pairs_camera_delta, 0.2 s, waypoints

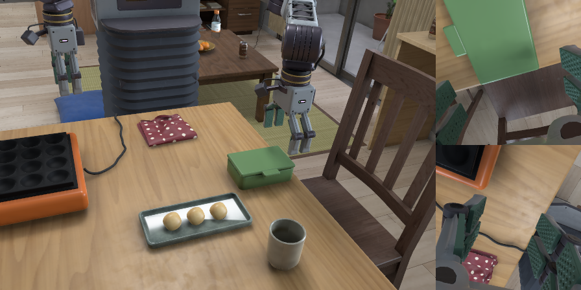R -368 -154 996, -6 84 53, -45 -50 74, 62. L 158 -15 956, -6 84 54, -35 -53 77, 112. Camera 589, 5 -84 -54

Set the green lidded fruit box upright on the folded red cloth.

R: position x=+0 y=+0 z=+0 | L: position x=-5 y=+26 z=+14 rotation rx=-0.1 ry=+0.0 rz=-0.1
